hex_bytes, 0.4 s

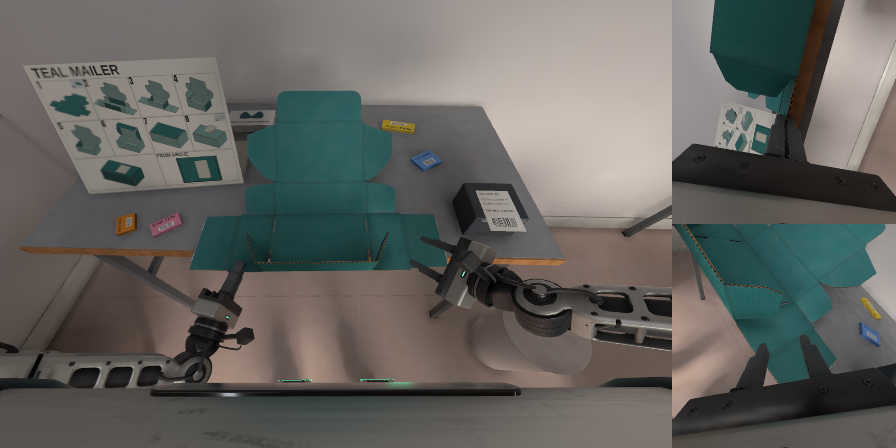R 180 459 237, -50 53 68, 40 -56 73, 44. L -219 520 230, 23 0 97, 0 100 0, 2. Base. Head 0 56. Camera 521, 0 83 56, 100 0 0

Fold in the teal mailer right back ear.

82F9278A39A2761B1E8B9800800800800800800FFF800800800800800
